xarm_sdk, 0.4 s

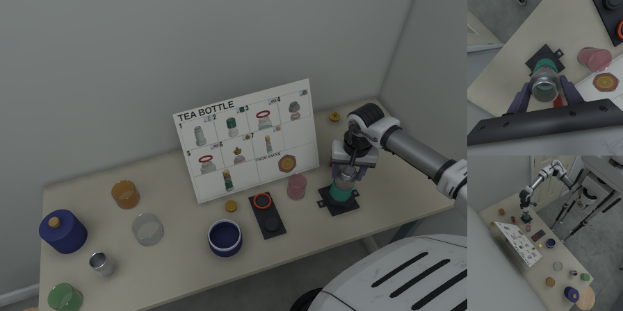R 609 -325 135, 0 -1 -100, 53 85 -1, 57. Base. Camera 199 126 951, 59 -18 -79, -36 -93 -6
arm.set_servo_cartesian([609.3, -324.6, 135.2, -179.5, 0.3, 147.8])
arm.set_gripper_position(443)
base.move(0.0, 0.0, 0.0)

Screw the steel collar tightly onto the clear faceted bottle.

arm.set_servo_cartesian([610.5, -324.1, 134.2, -180.1, 0.2, 96.5])
arm.set_gripper_position(360)
base.move(0.1, 0.0, 0.0)
